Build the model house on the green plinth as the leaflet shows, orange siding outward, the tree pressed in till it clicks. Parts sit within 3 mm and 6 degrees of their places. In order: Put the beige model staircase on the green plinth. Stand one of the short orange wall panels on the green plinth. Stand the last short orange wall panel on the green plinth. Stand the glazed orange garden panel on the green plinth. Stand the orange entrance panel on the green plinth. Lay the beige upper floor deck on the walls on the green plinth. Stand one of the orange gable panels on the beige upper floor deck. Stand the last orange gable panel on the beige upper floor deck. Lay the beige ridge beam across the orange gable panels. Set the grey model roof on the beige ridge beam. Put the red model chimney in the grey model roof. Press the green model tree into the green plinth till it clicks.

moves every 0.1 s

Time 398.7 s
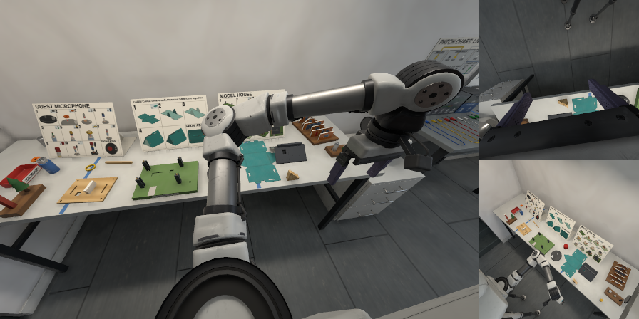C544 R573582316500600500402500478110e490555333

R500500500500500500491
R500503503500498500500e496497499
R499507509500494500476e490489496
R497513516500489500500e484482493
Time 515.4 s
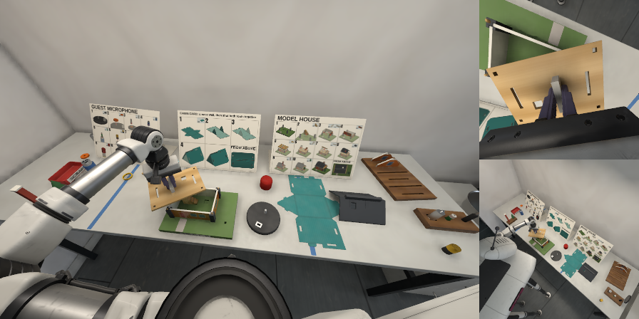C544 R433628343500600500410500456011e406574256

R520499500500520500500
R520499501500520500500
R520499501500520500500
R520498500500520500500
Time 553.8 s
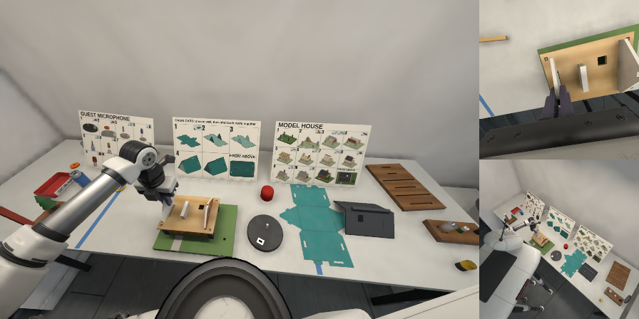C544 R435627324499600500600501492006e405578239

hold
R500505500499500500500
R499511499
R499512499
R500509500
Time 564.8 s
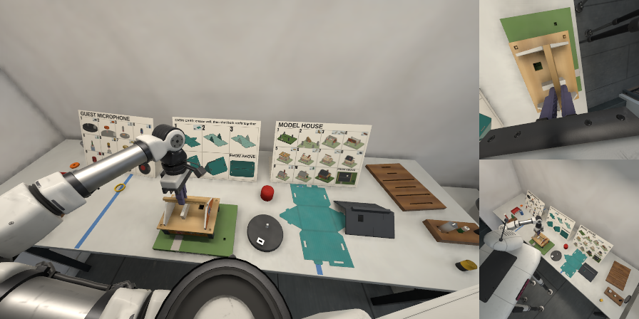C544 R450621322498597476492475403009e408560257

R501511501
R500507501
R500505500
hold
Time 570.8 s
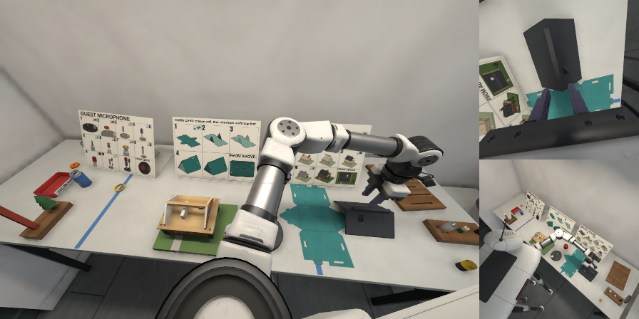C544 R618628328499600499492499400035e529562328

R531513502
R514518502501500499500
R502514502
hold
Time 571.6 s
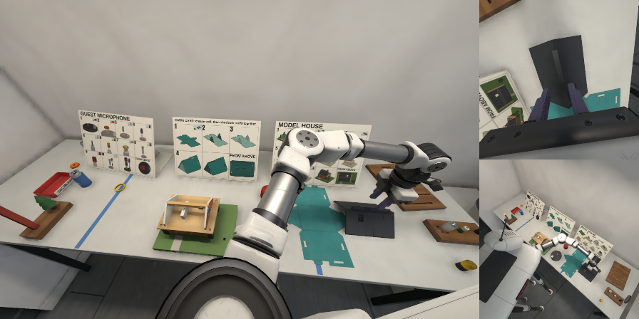C544 R627634329500600500492500400035e537566325

R501512496
R501519495501500500493
R501523496
R501522498501500500491
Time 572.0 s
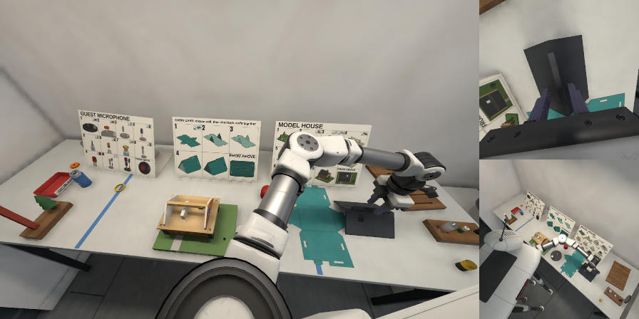C544 R627641327500600501492501400033e538569325

R500520499500500500500
R500513500
R500506500
hold
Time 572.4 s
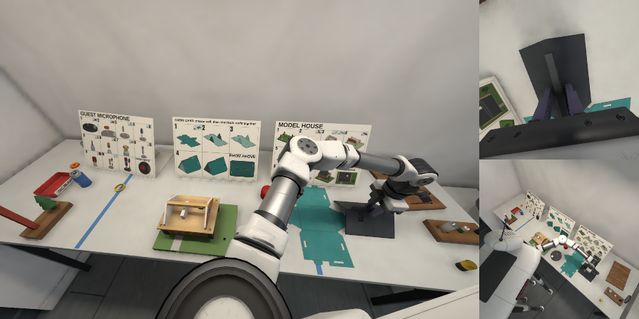C544 R627646327500600501492501400026e538572325

hold
R500500500500500500474
hold
hold
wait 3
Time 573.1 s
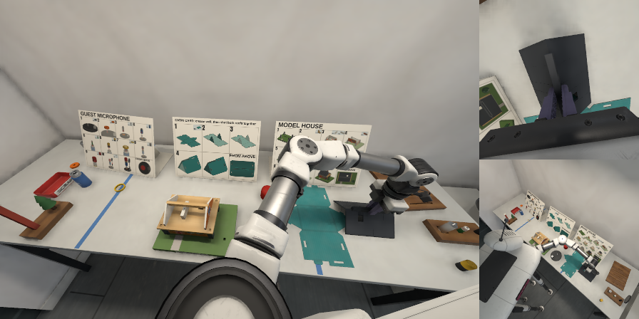C544 R627646327500600501492501400012e538572325

hold
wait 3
R500494500
R500487500
R500480500
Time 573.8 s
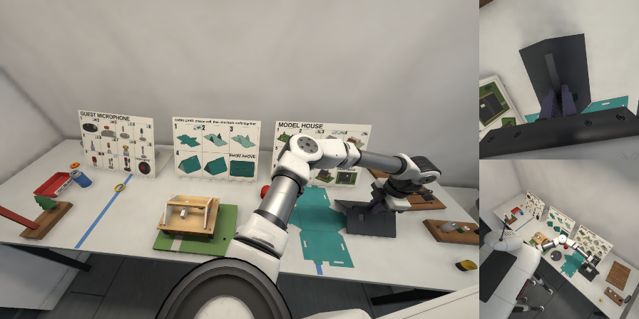C544 R627643327500600501492501400011e538571325

R500477500
R500478501
R500483500
R500490500
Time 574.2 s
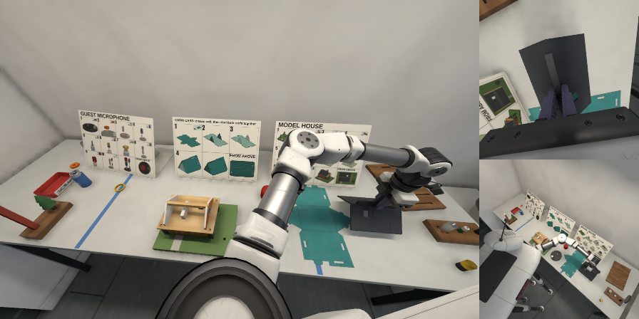C544 R627636327500600501492501400011e537567325

hold
hold
hold
R495495500500496500500
R489490500500491500500
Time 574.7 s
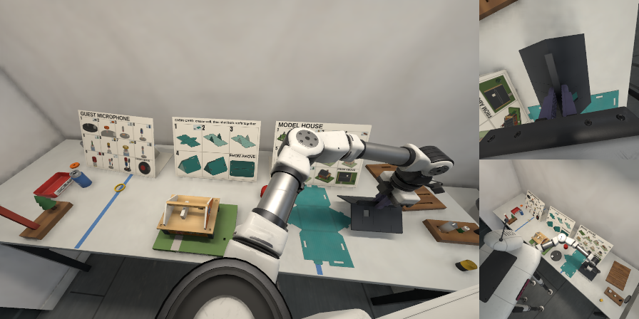C544 R626634327500600501496501400011e537566325

R482483500500487500500
R478480499500484500500
R473477499500481500500
R469476499500480500500
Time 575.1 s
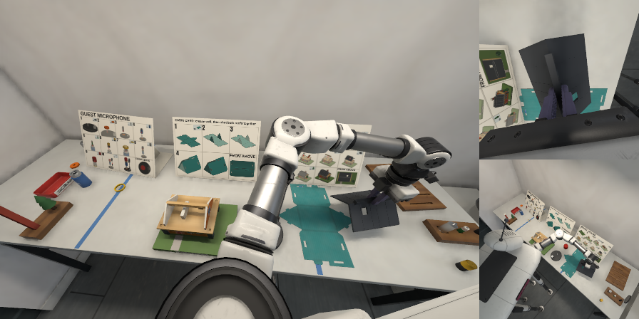C544 R616626327500600502519501402011e528560328

R465474499500480500500
R463473498499480500500
R460474498499480501500
R459476498500480501500e460482502
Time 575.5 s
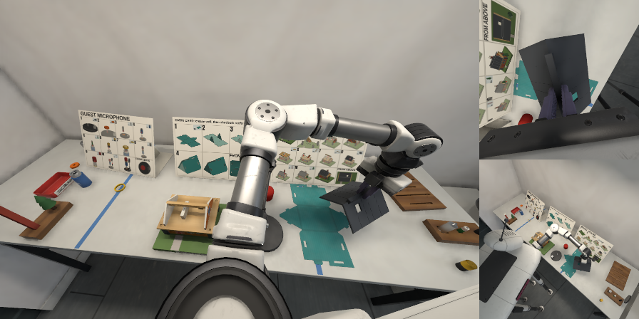C544 R601615326500600501546501411011e513551330

R458478498500480500500e459494504
R457480499500480500500e457499504
R456482499500480500500e458506504
R457483499500480500500e458503501
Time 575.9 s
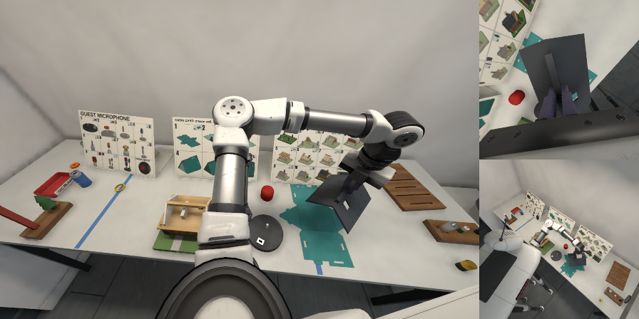C544 R584607325500600502569501427011e496549332

R456485499500480500500
R456487499500480500500
R454488499500480500500
R453488498499480500500e454494487
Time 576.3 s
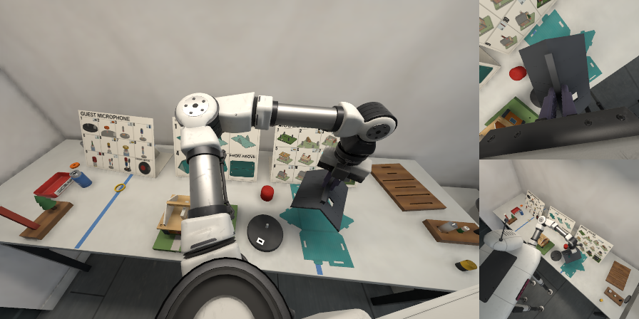C544 R566602325500600502586501450011e478546329

R451489498499480500500e453508489
R449489498499480500500e452510486
R447490499500480500500e449506480
R445490498500480500500
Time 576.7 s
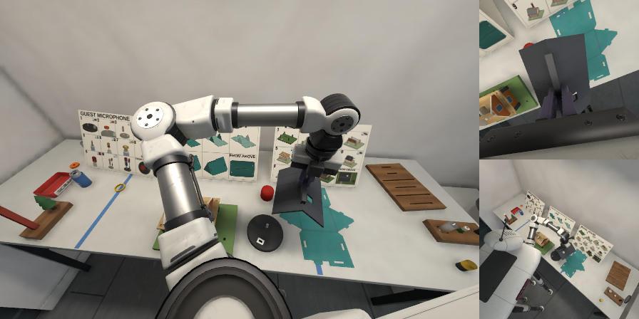C544 R545598324500600502597500476011e458548322

R444491498499480500500
R444492498499480500500
R446494498499480500500
R448495498500480500500
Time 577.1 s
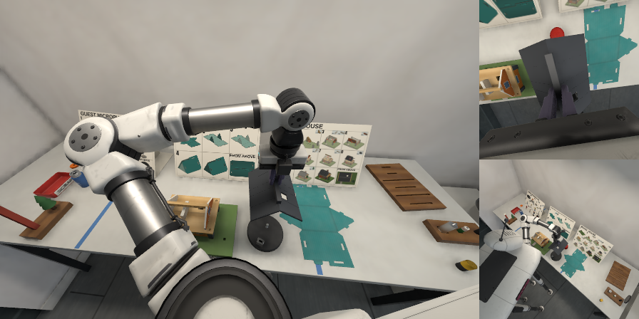C544 R523595323500600501600500504011e437548308

R452497499500480500500e462498456
R455498499500480500500
R458499498501480500500
R461501498501481499500
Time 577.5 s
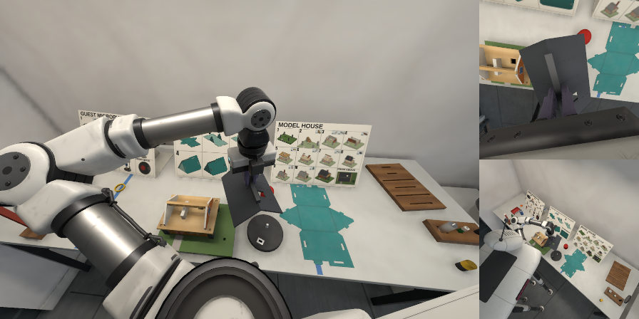C544 R504594322500600503595499532011e422549290

R464502498501481499500
R466502499501480499500
R468503498501480499500
R469504498500480499500
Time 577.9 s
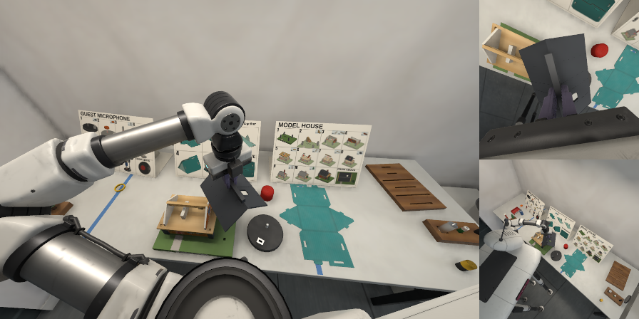C544 R491596321502600504583496556011e414551274

R470505498500480499500
R471506499500480499500
R472506498500480499500e492507471
R473507498500481499500e493507472
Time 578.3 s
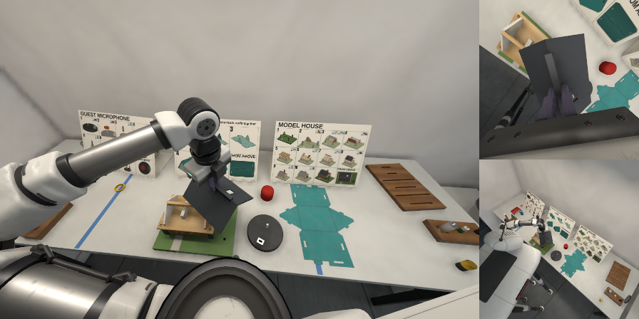C544 R479598321502600505563495577011e410553261

R476507498499482500500e495504477
R479506498499484500500
R484505498499488500500
R487504498500490500500
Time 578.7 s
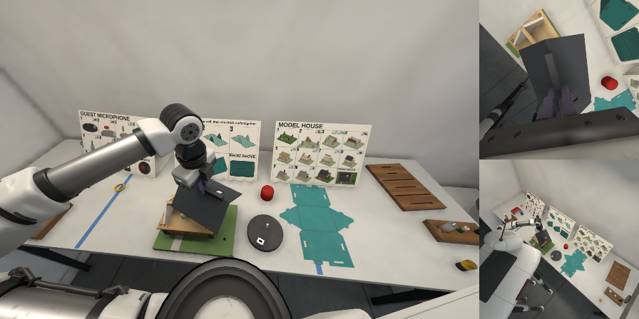C544 R471601320502600504546496589011e409555253

R490504499499492500500
R490504499499492501500
R490504499499492501500
R490504499499492500500
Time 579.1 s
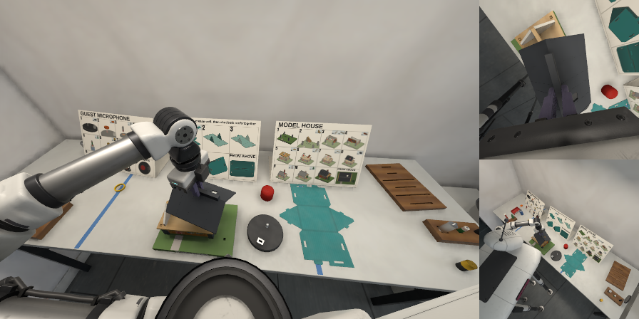C544 R467602319501600503536497593011e408554250

R490504499499492500500
R491504499499492500500
R491504499499492501500
R491504498499492500500
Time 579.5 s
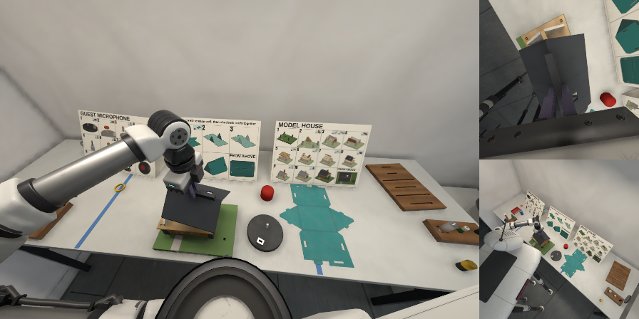C544 R463604319500600501525499597011e408554247

R490505498499492500500
R491505499499492500500
R491505499499492500500
R492506499499492500500
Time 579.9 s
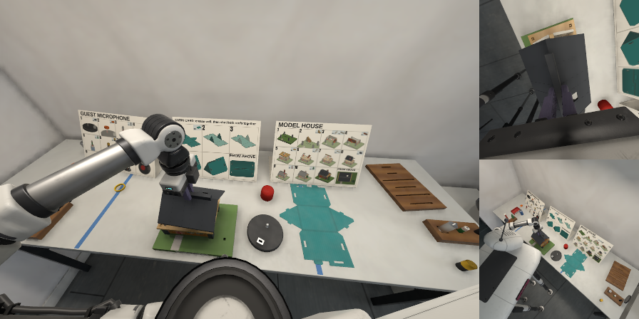C544 R459607318500600500513500599011e408554244

R492510499500494500500
R494515499500496500500
R496521499e497512498
R499521500e497512501
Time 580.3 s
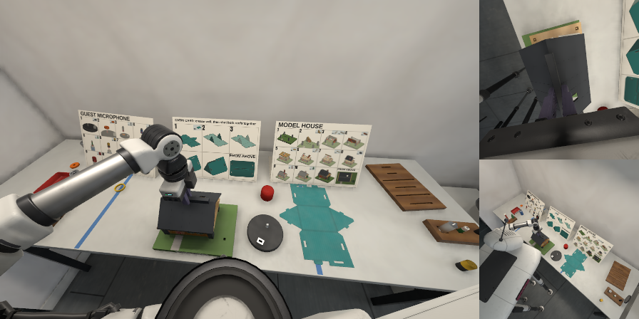C544 R457614318500600500508500600011e408557242

R500514500
hold
R500500500
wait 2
R493504506
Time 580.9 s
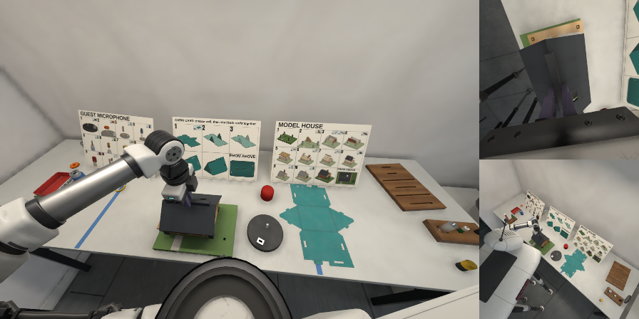C544 R457616318500600500509500600011e407559243

R486508512500500501500
R486510512
R491510508
R497509503
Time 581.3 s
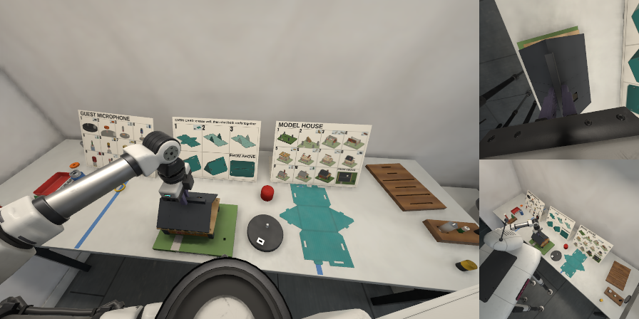C544 R452620322500600499509501600011e407561244

R499507501
R500506499
R500506499
R500504500
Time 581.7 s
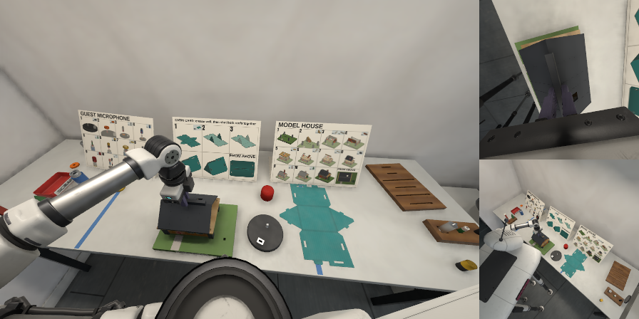C544 R452622322499600500509500600011e407562244

hold
hold
R500502499500500500514
R500502499500500500512
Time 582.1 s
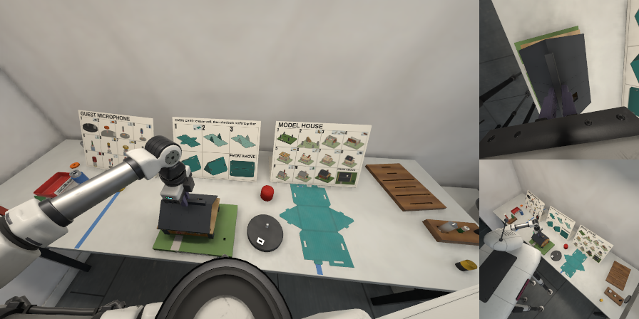C544 R452623322499600500508500600012e407562245

hold
hold
hold
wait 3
R500490500
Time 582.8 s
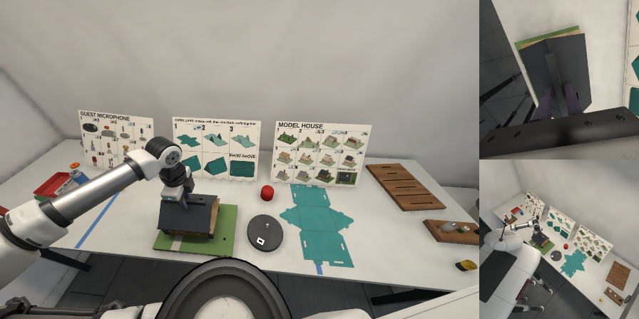C544 R452623322499600500508500600023e407562244

R500479500
R499470500
R499467501
R500470501
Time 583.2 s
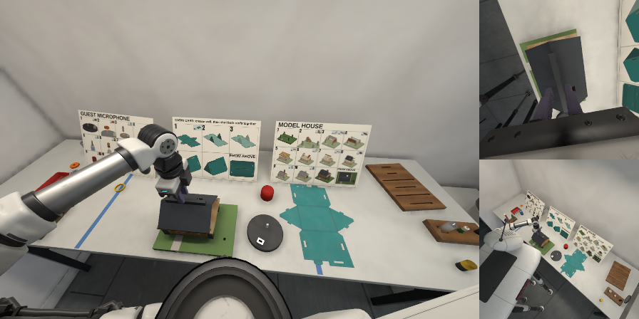C544 R452613322499600500508500600023e408557244

R501477500
R500487500e501497501
hold
hold
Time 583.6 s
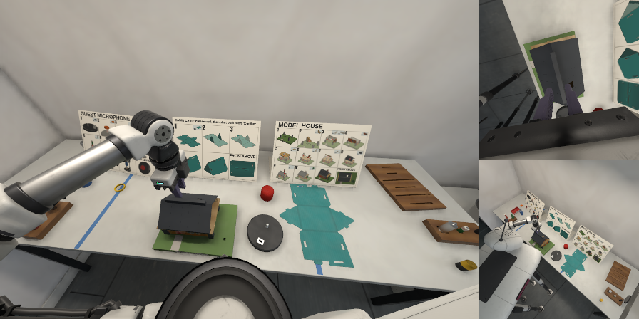C544 R452606322500600500508500600023e408555244

hold
hold
hold
B500503500
B501507500
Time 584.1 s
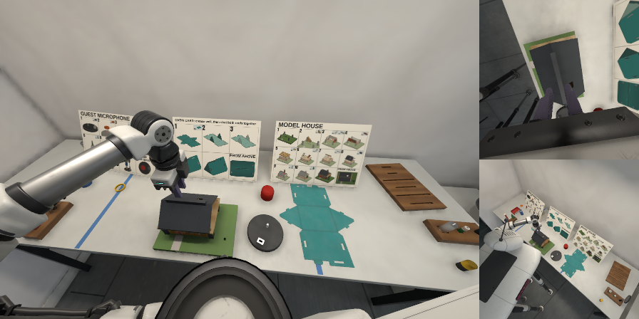C544 R452606322499600500508500600023e408555244

B502513500
B503518500
B503524501
B503528501
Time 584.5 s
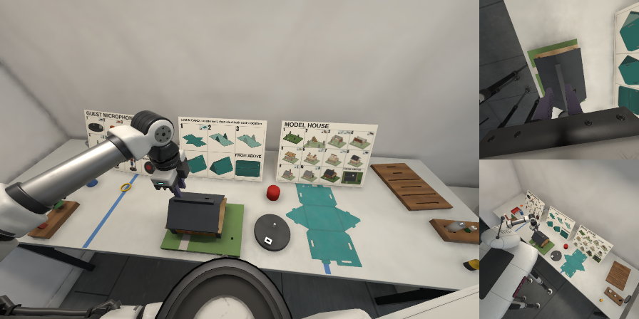C544 R452606322499600500508500600023e410555244

B504532501
B504536500
B505539500
B505542501
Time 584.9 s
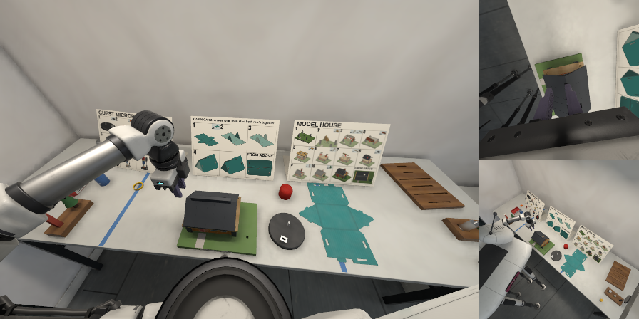C544 R452606322499600500508500600023e408555244

B506544501
B506545501
B506546500
B505546501
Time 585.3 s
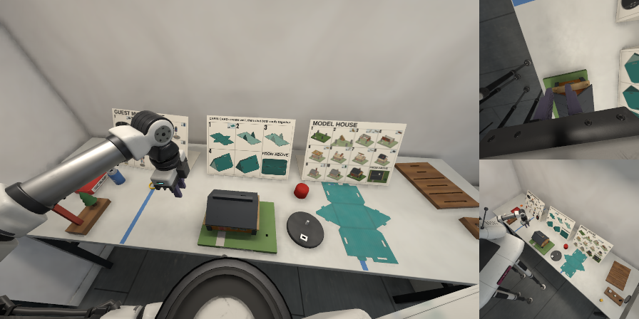C544 R452606322500600500508500600023e411555244

B505546501
B505544501
B506542500
B505539500
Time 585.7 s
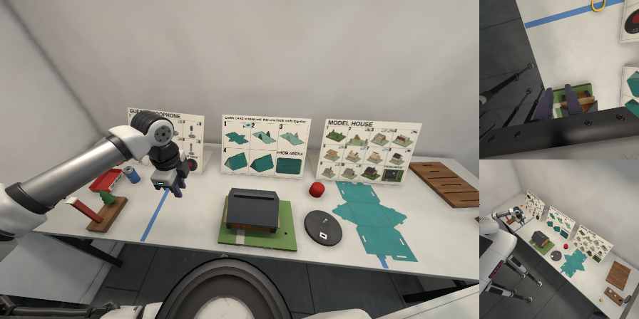C544 R452606322500600500508500600023e410555244

B505536501
B504533501
B503529501
B503524500
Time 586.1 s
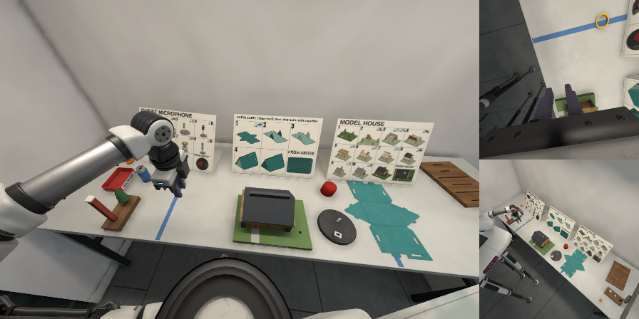C544 R452606322500600500508500600023e410555244

B502518500
B502513500
B501508500
hold
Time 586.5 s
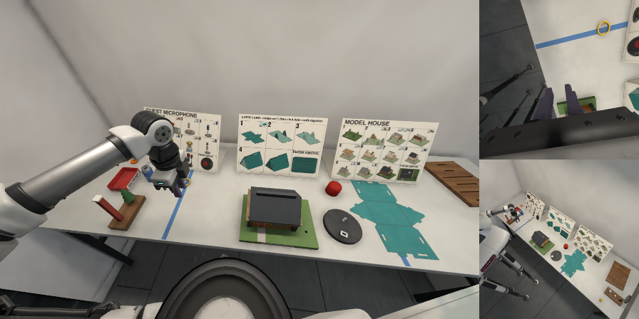C544 R452606322500600500508500600023e409555244

hold
hold
R494499500500504500503
R486499500500508500508
